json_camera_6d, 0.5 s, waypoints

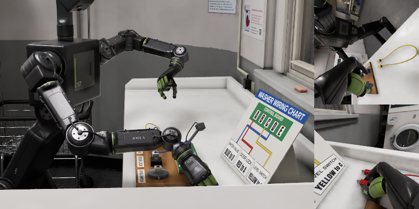R 195 270 1599, 63 73 26, 15 22 -96, 2, tips 16 33 124, 16 57 125, 6 44 69, -10 40 61, -21 40 55. L 55 -38 2235, 22 92 -33, 92 -8 38, 17, tips 15 -24 125, 15 -70 126, 7 -43 74, -10 -40 66, -22 -39 59. Base. Camera 1478, 0 -98 -22
{"right": {"position": [0.195, 0.270, 1.599], "rotation": [0.762, -0.647, -0.027, 0.150, 0.217, -0.965], "gripper": 0.002, "thumb": [0.016, 0.033, 0.124], "index": [0.016, 0.057, 0.125], "middle": [0.006, 0.044, 0.069], "ring": [-0.010, 0.040, 0.061], "little": [-0.021, 0.040, 0.055]}, "left": {"position": [0.055, -0.038, 2.235], "rotation": [-0.322, 0.391, 0.862, 0.921, -0.083, 0.382], "gripper": 0.017, "thumb": [0.015, -0.024, 0.125], "index": [0.015, -0.070, 0.126], "middle": [0.007, -0.043, 0.074], "ring": [-0.010, -0.040, 0.066], "little": [-0.022, -0.039, 0.059]}, "base": [0.000, 0.000, 0.000]}

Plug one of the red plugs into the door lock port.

{"right": {"position": [0.196, 0.254, 1.594], "rotation": [0.762, -0.647, -0.027, 0.150, 0.217, -0.965], "gripper": 0.000, "thumb": [0.019, 0.064, 0.110], "index": [0.022, 0.027, 0.109], "middle": [0.007, 0.044, 0.064], "ring": [-0.010, 0.041, 0.057], "little": [-0.021, 0.041, 0.052]}, "left": {"position": [0.055, -0.038, 2.235], "rotation": [-0.323, 0.390, 0.862, 0.921, -0.082, 0.382], "gripper": 0.017, "thumb": [0.016, -0.024, 0.125], "index": [0.015, -0.070, 0.126], "middle": [0.007, -0.043, 0.075], "ring": [-0.010, -0.040, 0.066], "little": [-0.021, -0.039, 0.059]}, "base": [0.000, 0.000, 0.000]}
